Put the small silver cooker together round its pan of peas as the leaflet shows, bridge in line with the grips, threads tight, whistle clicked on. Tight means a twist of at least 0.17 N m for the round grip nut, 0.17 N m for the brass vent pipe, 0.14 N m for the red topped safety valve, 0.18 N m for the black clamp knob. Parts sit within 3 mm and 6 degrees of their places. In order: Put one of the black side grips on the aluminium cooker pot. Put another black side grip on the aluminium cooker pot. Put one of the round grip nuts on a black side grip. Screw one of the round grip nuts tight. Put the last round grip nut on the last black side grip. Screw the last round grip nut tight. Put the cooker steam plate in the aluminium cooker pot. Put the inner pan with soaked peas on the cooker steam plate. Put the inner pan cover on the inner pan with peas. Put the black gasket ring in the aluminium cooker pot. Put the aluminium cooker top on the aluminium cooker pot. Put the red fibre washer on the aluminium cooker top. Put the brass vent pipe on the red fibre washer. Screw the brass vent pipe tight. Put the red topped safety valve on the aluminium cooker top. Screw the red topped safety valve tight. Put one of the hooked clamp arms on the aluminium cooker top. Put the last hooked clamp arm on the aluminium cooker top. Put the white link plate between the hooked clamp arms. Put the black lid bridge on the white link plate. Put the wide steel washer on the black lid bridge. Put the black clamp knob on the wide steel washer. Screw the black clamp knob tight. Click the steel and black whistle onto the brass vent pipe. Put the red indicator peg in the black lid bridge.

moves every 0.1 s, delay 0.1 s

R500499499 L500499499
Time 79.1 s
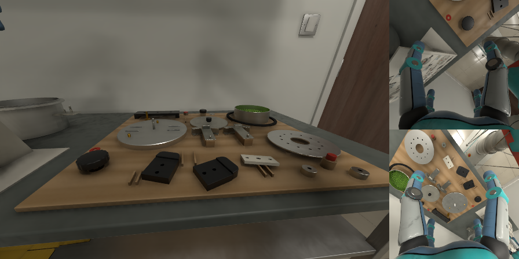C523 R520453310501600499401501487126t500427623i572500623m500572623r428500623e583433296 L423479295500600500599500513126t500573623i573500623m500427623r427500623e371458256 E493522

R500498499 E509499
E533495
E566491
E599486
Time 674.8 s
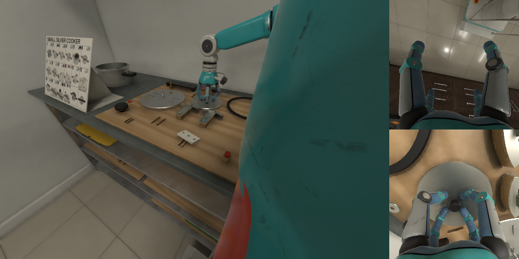C538 R517566395501600499402501518035t500476623i524500623m500524623r476500623e574489356 L415534193500600499587501550126t500573623i573500623m500427623r427500623e407466123 E440538

Rt500505500i495500500m500495500r505500500
Rt500505500i495500500m500495500r505500500
Rt500505500i495500500m500495500r505500500
Rt500505500i494500500m500501500
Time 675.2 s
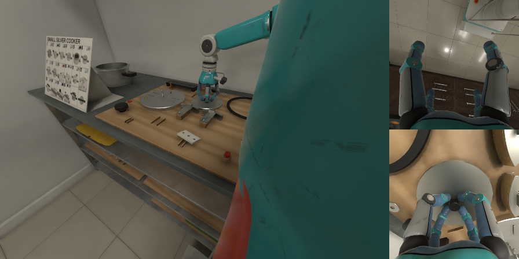C538 R517566395501600499402501518023t500483623i518500623m500519623r482500623e573489356 L415534193500600499587501550126t500573623i573500623m500427623r427500623e407466123 E440538

Rt500505500i494500500m500501500r500500499
Rt500501499i498500499m500497499r503500499
Rt500505497i491500495m500488495r511500495
Rt500509495i486500492m500482492r517500492
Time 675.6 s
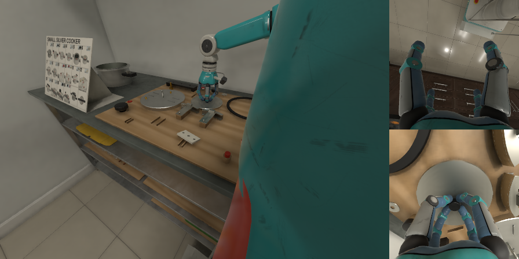C538 R517566395501600499402501518020t500487624i514500624m500519624r482500624e573489356 L415534193500600499587501550126t500573623i573500623m500427623r427500623e407466123 E440538

Rt500509495i486500492
hold
Rm500485493
hold
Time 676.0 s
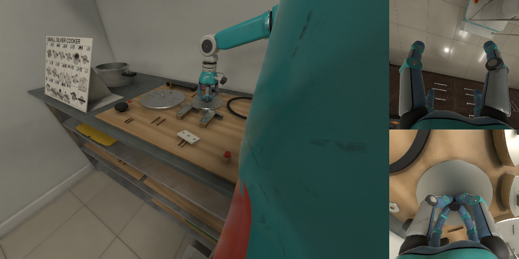C538 R517566395501600499402501518017t500487623i513500623m500517623r484500623e573489356 L415534193500600499587501550126t500573623i573500623m500427623r427500623e407466123 E440538

hold
R500496500
R500494500
R500491499
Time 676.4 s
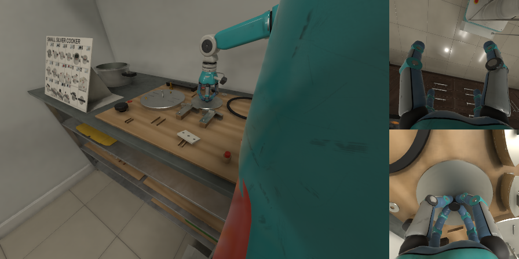C538 R517566395501600499402501518017t500487622i513500623m500517623r484500623e573489356 L415534193500600499587501550126t500573623i573500623m500427623r427500623e407466123 E440538

R501489499
R501489499
R500489499i486501492m499484492r517501491
R500492500t500510495i484501491m499482491r519501490
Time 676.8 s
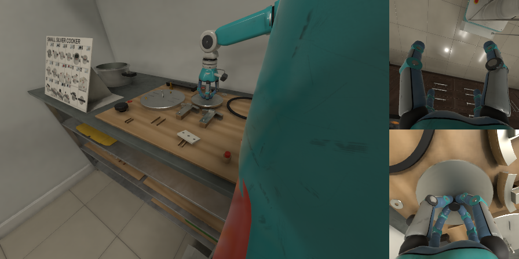C538 R517563395501600499402501518017t500487622i513500623m500517623r484500623e574487356 L415534193500600499587501550126t500573623i573500623m500427623r427500623e407466123 E440538

Rt500511494i483501490m499480490r521501489
Rt500512493i482501489m499479488r521501488
Ri482501489m499479488r521501488
Ri482501489m499479489r521501488
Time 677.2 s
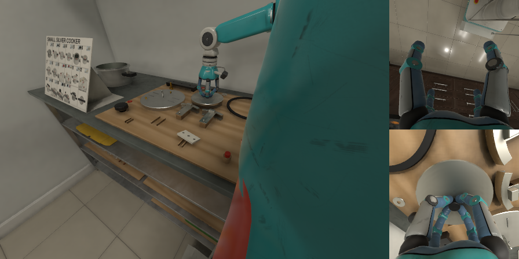C538 R517561395501600499402501518016t500488622i513500623m500517623r484500623e574486356 L415534193500600499587501550126t500573623i573500623m500427623r427500623e407466123 E440538

Rt500511494i482501489m499480489r521501488
hold
Ri482501490m499480489r521501489
Ri482501490m499479489r521501489
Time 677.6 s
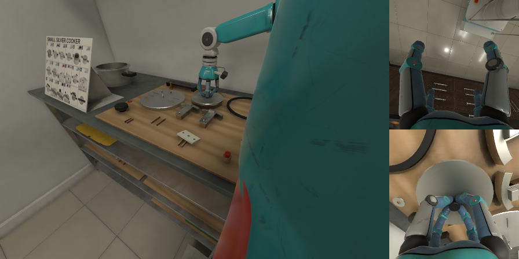C538 R517561395501600499402501518016t500488622i513500623m500517623r484500623e574486356 L415534193500600499587501550126t500573623i573500623m500427623r427500623e407466123 E440538

Ri482501490m499479489r521501489
Ri482501490m499479489r521501488
R501493500i482502490m498479489r521502488
R501488501i482502490m498479489r521502488
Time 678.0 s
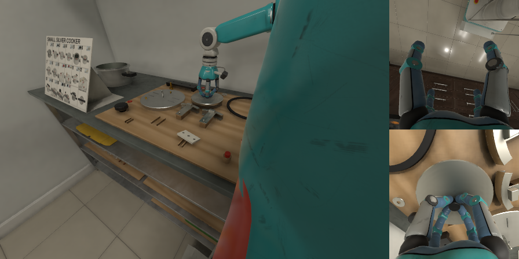C538 R516561395501600499402501518016t500488622i513500623m500517623r484500623e574486356 L415534193500600499587501550126t500573623i573500623m500427623r427500623e407466123 E440538

R501481500i482502490m498479489r521502488
R501475499i482502490m498479489r521502488
R502472499i482502489m498479488r521502488
R503472499i482502489m498479488r521502488
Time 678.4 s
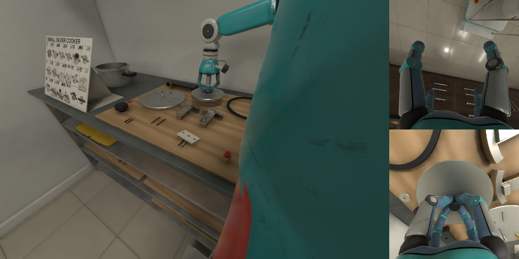C538 R517554395501600499402501518016t500488622i513500623m500517623r484500623e576482356 L415534193500600499587501550126t500573623i573500623m500427623r427500623e407466123 E440538

R504472498i482502490m498479489r521502488
R506473496i482502490m498480489r521502488
R507474495i482502490m498479489r521502488
R508476495499499500500i482502490m498479489r521502488
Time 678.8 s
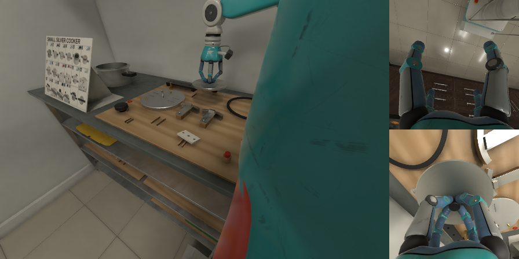C538 R518543394501600500402501518016t500488622i513500623m500517623r484500623e578473356 L415534193500600499587501550126t500573623i573500623m500427623r427500623e407466123 E440538

R507480496i482502490m498479489r521502488
R505485496i482502490m498479489r521502488
R502491497i482502489m498479488r521502487
R501495499i482502489m498479488r521502487
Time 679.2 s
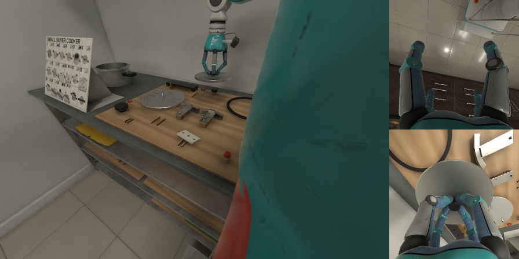C538 R521535392501600499401501517016t500488622i513500623m500517623r484500623e581464354 L415534193500600499587501550126t500573623i573500623m500427623r427500623e407466123 E440538

Ri482502489m498479488r521502488
Ri482502489m498480488r521502488
Ri482502489m498480488r521502488
Ri482502490m498480489r521502488 B503500500
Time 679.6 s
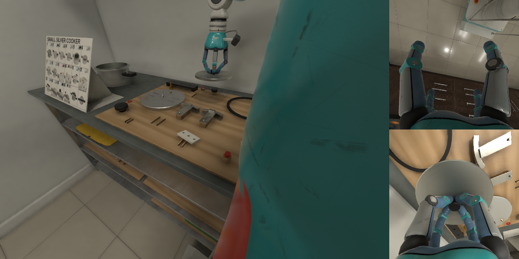C538 R521534392501600499401501517016t500488622i513500623m500517623r484500623e581463354 L415534193500600499587501550126t500573623i573500623m500427623r427500623e407466123 E440538

Ri482502490m498480489r521502488 B508500500
Ri482502490m498480489r521502488 B515500500
Ri482502490m498480489r521502488 B522500500
Ri482503490m498480489r521502488 B529500500
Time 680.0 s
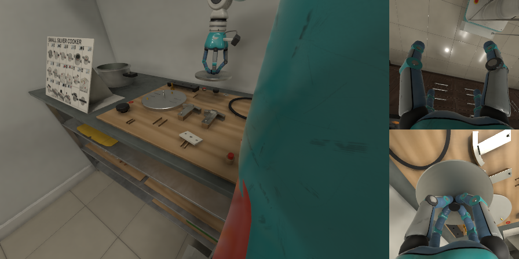C538 R519534393501600499401501517016t500488622i513500623m500517623r484500623e579464355 L414534194499600499586501550126t500573623i573500623m500427623r427500623e405466123 E440538

Ri482503490m498480489r521503488 B535500500
Ri482503490m497480489r521503488 B541500500
Ri482503490m497480489r521503488 B547500500
Ri482503490m497480489r521503488 B553500500
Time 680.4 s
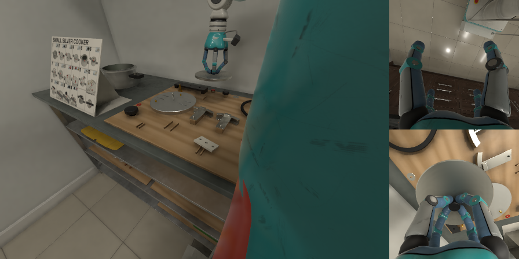C538 R518533391501600499401501517016t500488622i513500623m500517623r484500623e578462353 L413533192499600499587501550126t500573623i573500623m500427623r427500623e404465122 E440538

Ri482503490m497480489r521503488 B557500501
Rt499510494i483503490m497480489r521503488 B561500501
Ri483503490m497480489r521503488 B564500501
Ri483503490m497480489r521503488 B568500501
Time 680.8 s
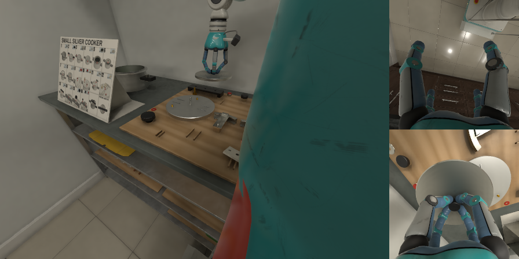C539 R517535394501600499401501516016t500488622i513500623m500517623r484500623e577464357 L413535195499600499586501551126t500573623i573500623m500427623r427500623e405467124 E440538

Rt499510495i483503490m497480489r521503488 B570500501
Rt499510495i483503490m497479489r521503488 B572500501
Rt499510495i483503490m497479489r521503488 B572500501
Ri483503490m497479489r521503488 B572500501
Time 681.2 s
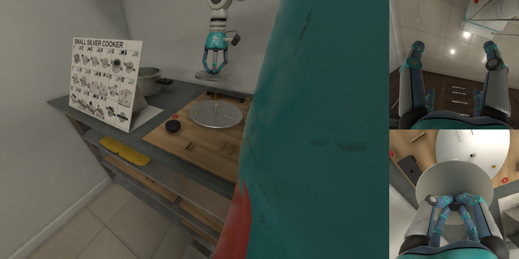C537 R518532393501600499401501516016t500488622i513500623m500517623r484500623e578461355 L414532193500600499586501551126t500573623i573500623m500427623r427500623e407463122 E440538

R501498499i483503490m497479488r521503488 B572500501
Ri483503490m497479488r521503488 B571501501
Ri483503490m497479488r521503488 B569501501
Ri483503490m497479488r521503488 B567501499
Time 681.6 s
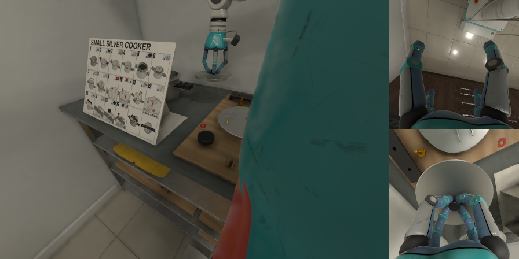C538 R518537397501600499401501516016t500488622i513500623m500517623r484500623e578466359 L413536198500600499586501550126t500573623i573500623m500427623r427500623e406468127 E440538

Ri483503490m497479488r521503488 B564500498
Ri483503490m497479488r521503488 B560500498
Ri483503490m497479488r521503488 B555500498
Ri483503490m497479488r521503488 B550500498
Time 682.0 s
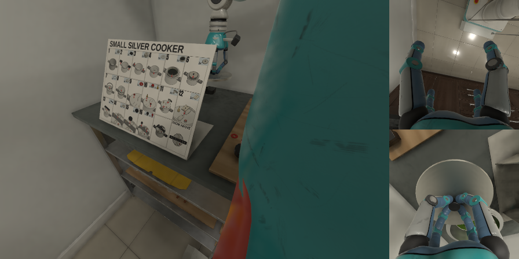C538 R519535395501600499402501517016t500488622i513500623m500517623r484500623e579463357 L413534197500600499587501550126t500573623i573500623m500427623r427500623e405466126 E440538

Ri483503490m497479488r521503488 B546500498
Ri483503490m497479488r521503488 B540500498
Ri483503490m497479488r521503488 B533500499
Ri483503490m497479488r521503488 B527500499
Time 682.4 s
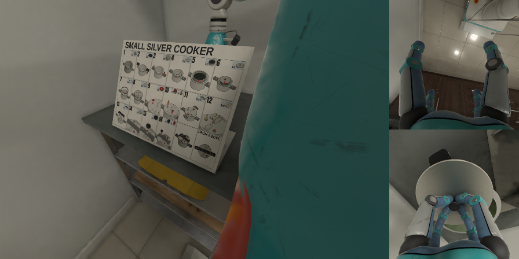C538 R517534393501600499401501517016t500488622i513500623m500517623r484500623e577463355 L412533195500600499587501550126t500573623i573500623m500427623r427500623e404465124 E440538

Ri483503490m497479488r521503488 B520500499
Ri483503490m497479488r521503488 B514500499
Ri483503490m497479488r521503488 B507500499
Ri483503490m497479488r521503488
